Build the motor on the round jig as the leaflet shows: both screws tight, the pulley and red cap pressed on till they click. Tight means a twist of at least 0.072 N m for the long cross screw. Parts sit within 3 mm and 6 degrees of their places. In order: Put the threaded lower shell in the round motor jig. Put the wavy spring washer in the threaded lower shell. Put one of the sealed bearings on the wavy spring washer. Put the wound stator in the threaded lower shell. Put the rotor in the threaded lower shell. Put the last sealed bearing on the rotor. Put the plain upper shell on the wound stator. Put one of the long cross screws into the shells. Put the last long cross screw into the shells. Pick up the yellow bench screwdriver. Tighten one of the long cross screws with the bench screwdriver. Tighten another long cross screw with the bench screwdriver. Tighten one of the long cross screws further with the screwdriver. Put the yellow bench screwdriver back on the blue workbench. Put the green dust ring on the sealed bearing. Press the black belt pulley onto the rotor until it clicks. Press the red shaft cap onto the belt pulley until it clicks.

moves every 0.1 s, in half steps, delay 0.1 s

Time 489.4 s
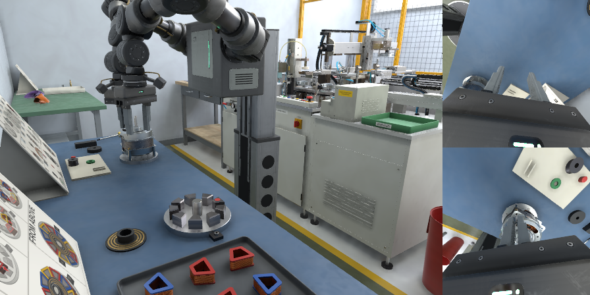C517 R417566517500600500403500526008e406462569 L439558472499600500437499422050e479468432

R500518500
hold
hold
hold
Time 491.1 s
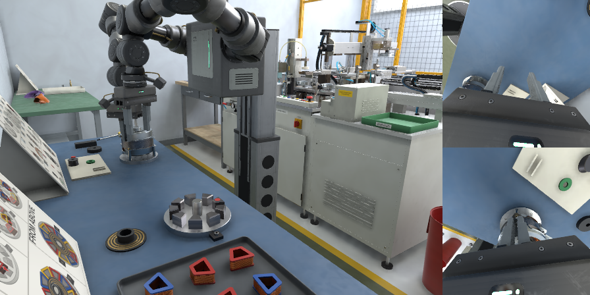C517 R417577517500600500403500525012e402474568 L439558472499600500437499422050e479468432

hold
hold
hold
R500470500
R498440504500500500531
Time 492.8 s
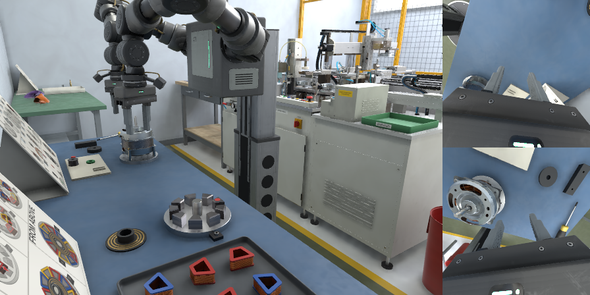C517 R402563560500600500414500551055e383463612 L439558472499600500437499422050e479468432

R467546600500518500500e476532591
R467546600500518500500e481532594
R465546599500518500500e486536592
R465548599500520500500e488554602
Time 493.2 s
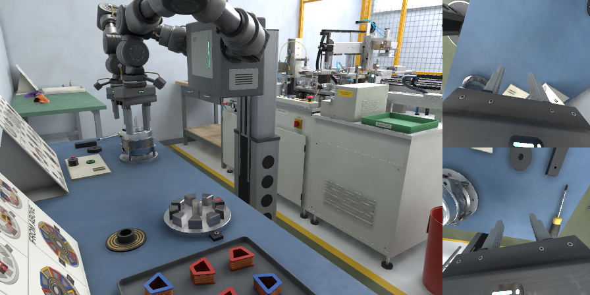C517 R396571577500600499421500561055e379468626 L439558472499600500437499422050e479468432

R466546597500518500500e494560607
R467548600502518501500e501560611
R467544595502518501500e509562608
R471540586500518500500
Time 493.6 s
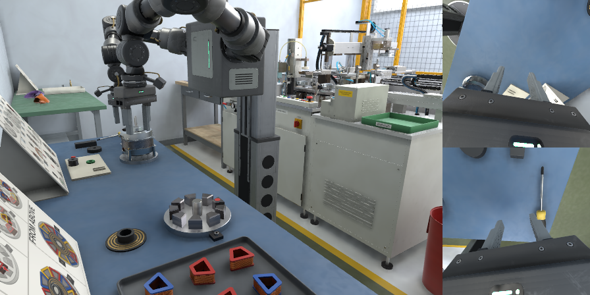C517 R389581597500600500429500571055e378479648 L439558472499600500437499422050e479468432

R476532569500514500500
R484522548500508500500
R493510523502504501500
hold
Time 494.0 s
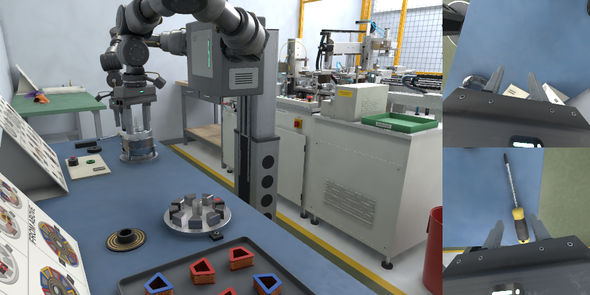C517 R383588612500600499437501577055e381487664 L439558473499600499437499422050e479468432

R500500500
hold
hold
hold
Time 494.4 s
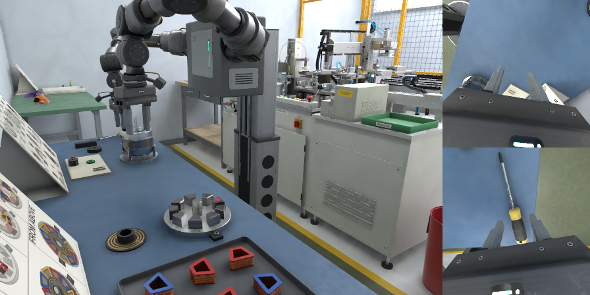C517 R383588612500600500437500578055e381487664 L439558472499600500437499422050e479468432

hold
hold
R501518498
R502538496
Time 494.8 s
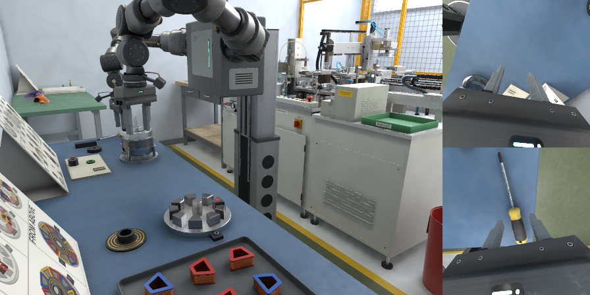C517 R383589612500600500437500578055e381488664 L439558472499600500437499422050e479468432

R500548496
R499544497
R501526498
R501510498
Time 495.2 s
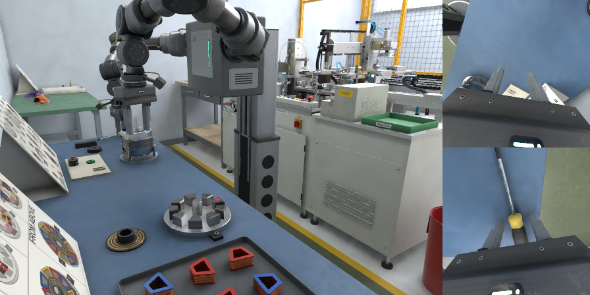C517 R383597612500600501437500578055e380493662 L438558472499600500437499422050e479468432

hold
hold
R500498500498500499460
R500500500498502499460
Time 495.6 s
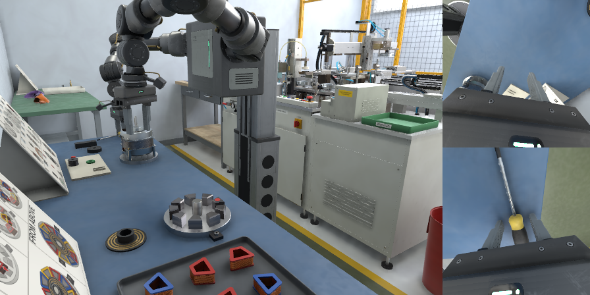C517 R383597611500600500437500578055e380494662 L439558472499600500437499422050e479468432

R499500502500500500460
R500500500500500500460
R500498500500500500468
hold
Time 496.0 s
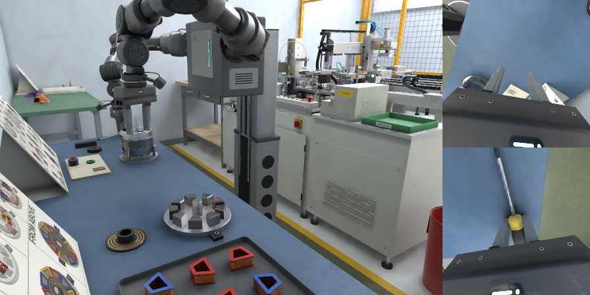C517 R383597611500600500437500578026e380494662 L439558472499600500437499422050e479468432

hold
hold
R501470498 L492484516500502500510e488472519
R502440492498502499500 L481468533500504500500e477448535
R507420470487518491500 L469448551498508499500
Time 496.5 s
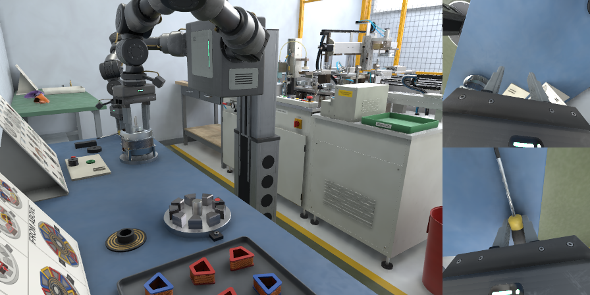C517 R383592610500600499438501578026e380490663 L437555475499600500436499423060e477463435

R514418447475536478500e516462531 L463436562500510500500
R518420422467550467500e515474532 L458430568500512500500
R518426408464554461500e513492531 L457430570500512500500
R519432402465556455500e510508525 L457430570500512500500
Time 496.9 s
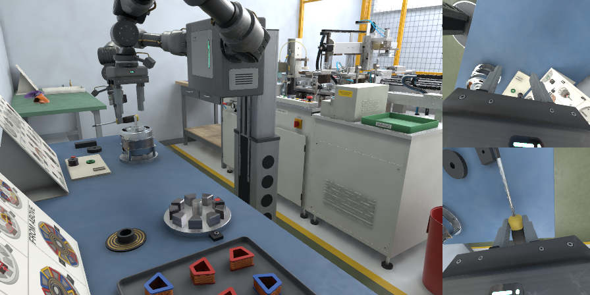C517 R386578599513597481461523589026e383485667 L430543486499600499431499428060e471455443

R520438405467554451500e507518522 L457430570501512498500
R520438405469552446500 L456428572501512498500
R519438406471550442500 L456428572500512500500e481438580
R517438405476548438500 L457430570500512500500e487436586
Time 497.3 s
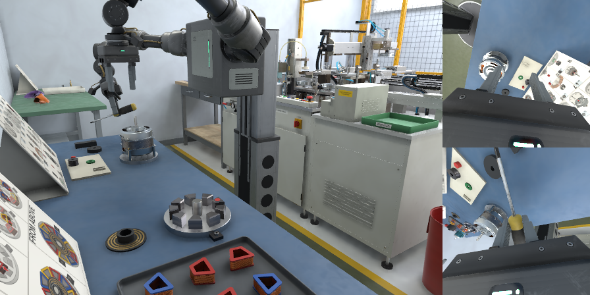C517 R391564578534580450513549586026e384489671 L420527502500600499425499434060e463442461

R517436405478544434500 L457430570500512500500e488446584
R517434405479538433500 L459430571502512501500e486460580
R516434407480534429500 L457430570502512501500
R515434409484530426500 L454436571500510500500
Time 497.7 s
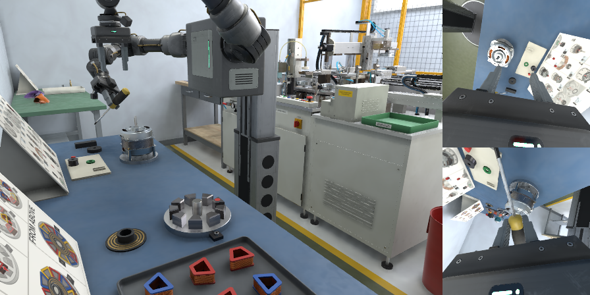C517 R394551560548552430556543571026e383498669 L411513516500600500419500441060e461432478

R515434409485526425500 L452444576500510500500
R515436415486520427500 L449468582
R514440421487516430500 L447490581
R510452438489510443500e500560466 L454510567
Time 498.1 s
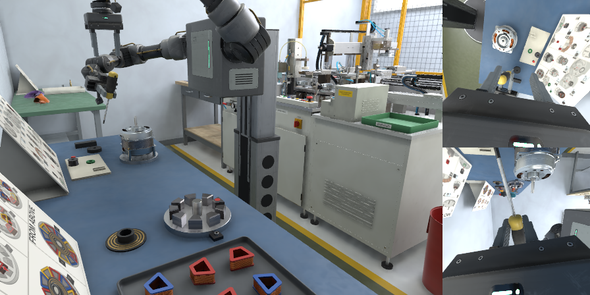C517 R397539545555523420579518559026e381509663 L403506531500600500417500445060e457430493

R505468455492506460500 L466520548
R502482474495504479500 L482538527
L494556511
R501498498501500498500 L500566500e479530480
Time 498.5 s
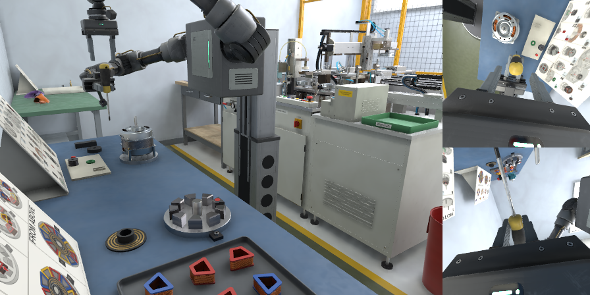C517 R398533537555506417583500555026e381518658 L397513539500600499417500444060e449436504

L501566498
L501560498
L500548500
L500528500
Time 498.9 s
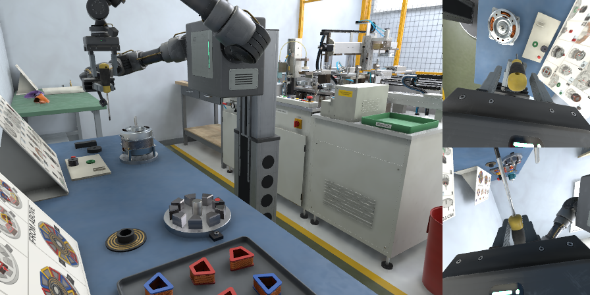C517 R398533537556506417583500556026e381518658 L396525539500600500417500444060e445442500

hold
R503500499
hold
hold
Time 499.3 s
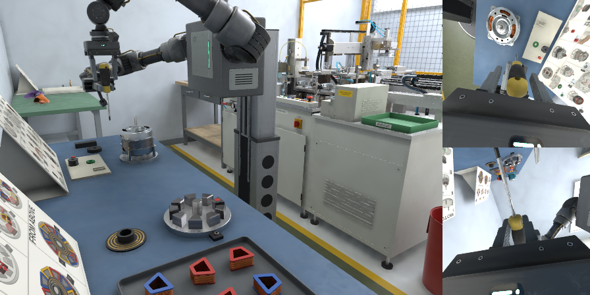C517 R398534537556506417583500556026e381518658 L397526539500600500417500444060e445443500

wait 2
L501500498
L502500496500500500460
L502500496500500500460
L501500498500500500460
L500500500500500500460
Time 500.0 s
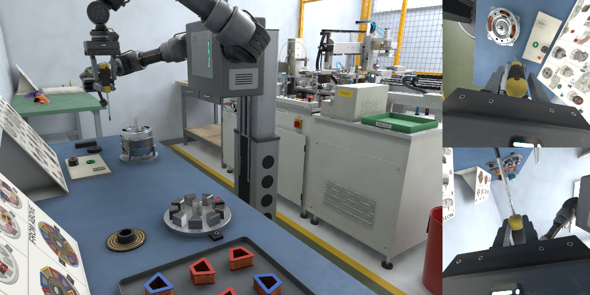C517 R398534537556506417583500556026e381518658 L397526539500600500417500444037e445442499

L500500500500500500467
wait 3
R500498500500500500529
hold
hold
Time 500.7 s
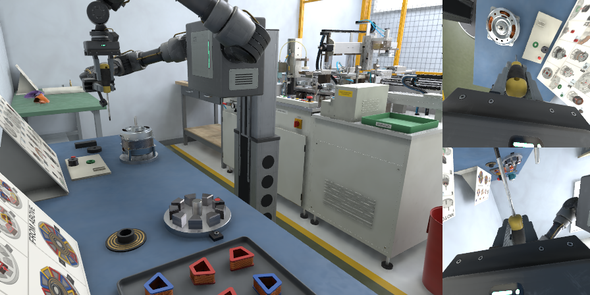C517 R398534537556506417583500556026e381518658 L397526539500600500417500444033e445443499

hold
hold
hold
hold
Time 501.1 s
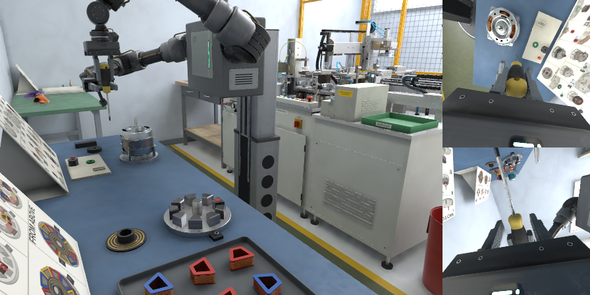C517 R398533537556506417583500556055e381518658 L397527539500600500417500444033e445443499

hold
R491504518
R476510537
R461514559
R454516571 L504500497500496500500
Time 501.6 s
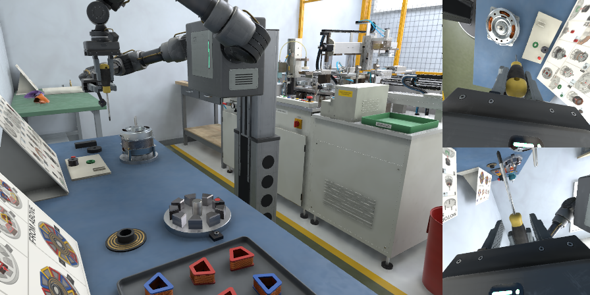C517 R395535541556506417583500556055e382518660 L397526539500600500417500444033e445443499

R452514572 L518500482500478500500
R454514568 L538500461500456500500
R464512553 L559500438500432500500
R475510539e508488520 L573500425502416501500e536492404
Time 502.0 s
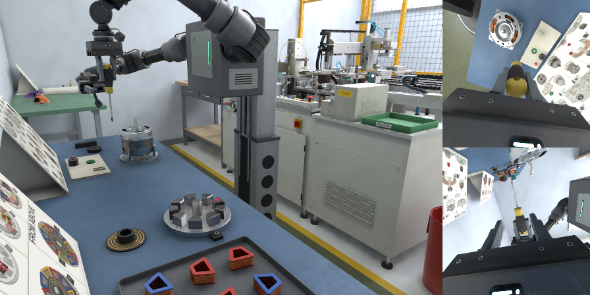C517 R385538556555506417583500556055e385516669 L401527534499600499430499429033e446443494

R488504519 L573504423503412499500e546486411
L568508434501418498500e540494422
L547524457501444498500e520514443
L525534477501474498500
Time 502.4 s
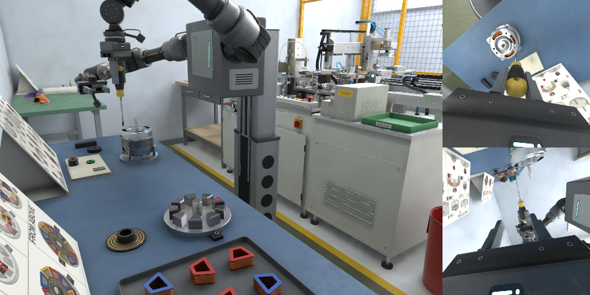C517 R383538560556506417583500556055e386515672 L416529519499600500483500401033e454443473

L506528492498492499500
L501510498498498499500
hold
hold
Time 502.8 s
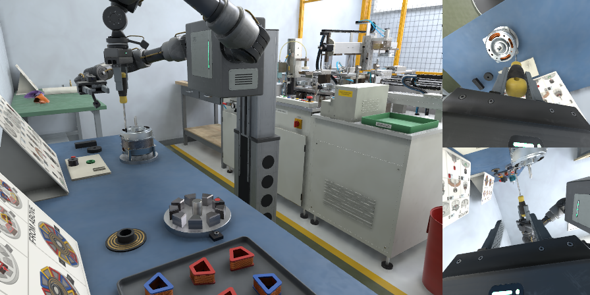C517 R382539560556506417583500556055e386515672 L417533518500600499486499401033e454445471

hold
hold
L498500499
hold
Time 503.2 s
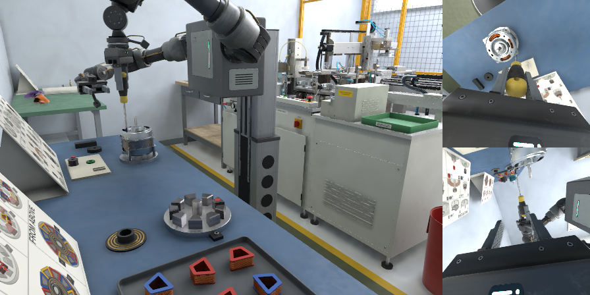C517 R383539560556506417583500556055e386515672 L417532518500600500486500401033e454445471

hold
hold
L501514498
L501526498502500501500
L501534498
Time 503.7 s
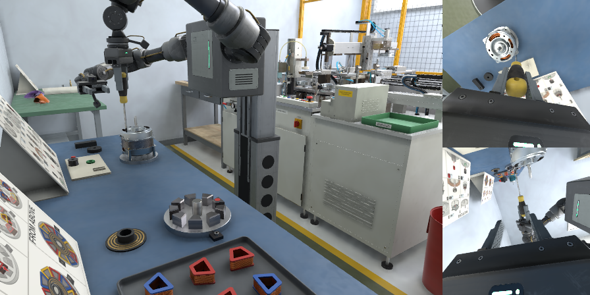C517 R383539560556506417583500556055e386515672 L417534518500600499486499401033e453446471

L501530498502504501500
L503522499500520500500
L503514499500542500500
L501516498498578499500e499496506
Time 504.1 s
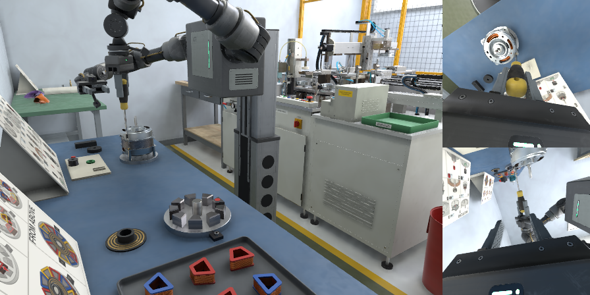C517 R383538560556506417583500556055e386515672 L417538518499600500478500402033e452448470

L499516497499608497500e500492509
L497516496499624497500e499490511
L499516497498626499500e499492511
L499516497498628499500e500492513
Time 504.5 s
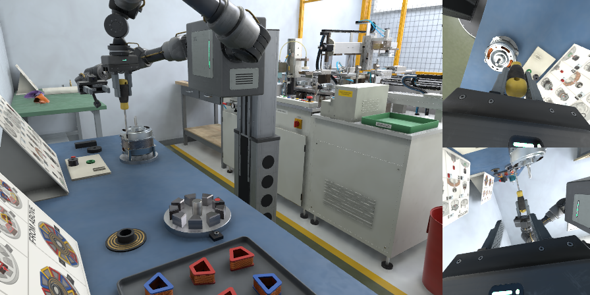C517 R383538560556506417583500556055e386515672 L417538518499600501426500433032e453446471

L499516497497628501500e500492513
L497516496497628501500e500492513
R496500498 L497516496497628501500e499490515
L497516496497628501500e499490515
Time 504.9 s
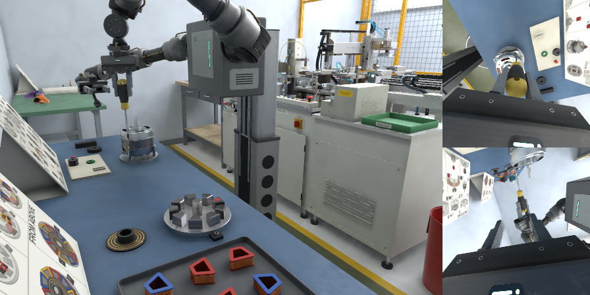C517 R383538560556506417583500556055e386515672 L417538518500600501403500526032e454442474

L497516496498628504500e499490515
L497516496498626504500e500490513
L496516498498628504500e502490514
L496516498498630504500e502490514
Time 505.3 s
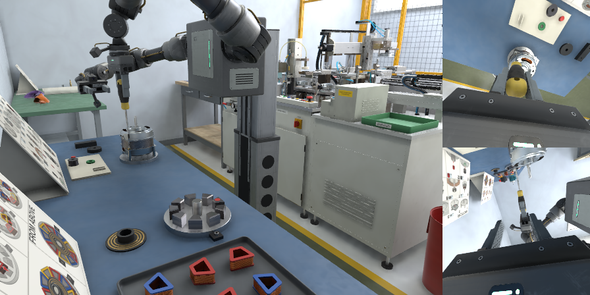C517 R383538560556506417583500556055e386515672 L417538518501600501448500585033e455440476

L496516498501628503500e502490514
L496516498501628503500
L496516498501630503500
L496516498501628503500
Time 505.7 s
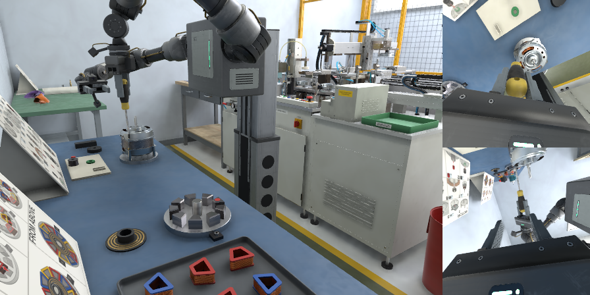C517 R383538560556506417583500556055e386515672 L417538518501600500533499594032e456437479

L497516496501628503500e503490513
L497516496501628503500e503488515
L497516496501628503500e503490515
L496516498501628503500e501496512
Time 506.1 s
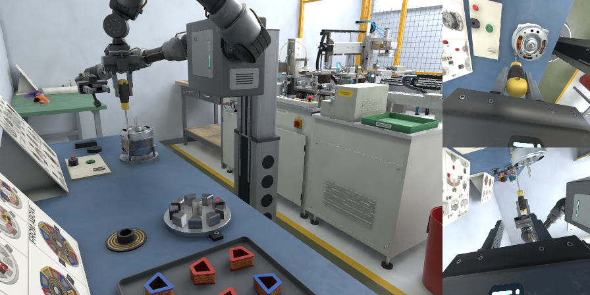C517 R383538560556506417583500556055e386515672 L418538518501600500594499535032e457434482

L496516498501628503500e495508497
L496516498501630503500e494508495
L496516498501626503500
L496516498502604501500
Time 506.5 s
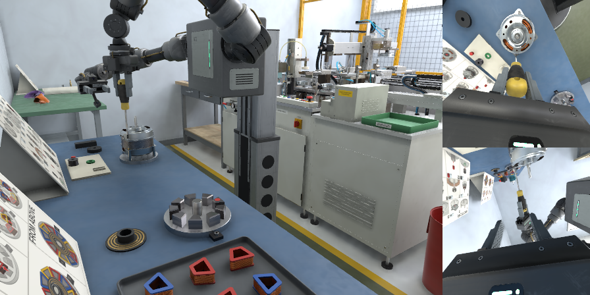C517 R383538560556506417583500556055e386515672 L418538518501600500587499450032e458433483

L496516498502578501500
L496516498502544501500
hold
hold
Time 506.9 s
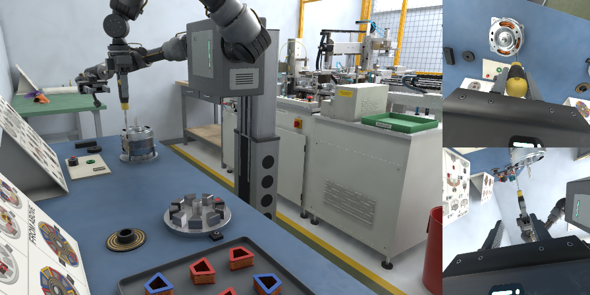C517 R383538560556506417583500556055e386515672 L418538518501600500547500412032e458431484

hold
L498504499501486503500
L497494501501468503500
L497490501502440501500
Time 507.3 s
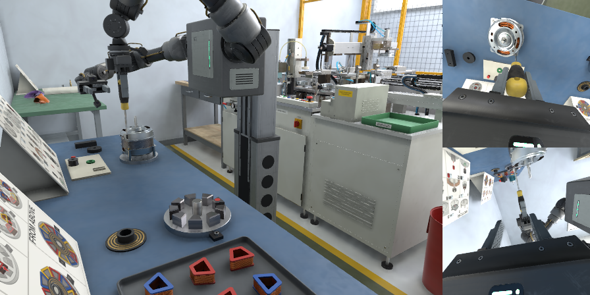C517 R383539560556506417583500556055e386515672 L417538518500600500551500414032e459431484

L500490500501416498500e500502491
L502496501500392500500e496506491
L502498501500380500500
L502500501500374500500
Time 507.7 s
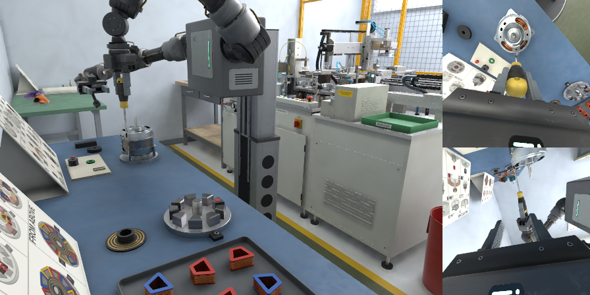C517 R383538560556506417583500556055e386515672 L417537518500600500587500451032e459432482

L498500499500370500500e494514486
L500500500500368500500
L499500502500370500500
L501500503500370500500e493516487
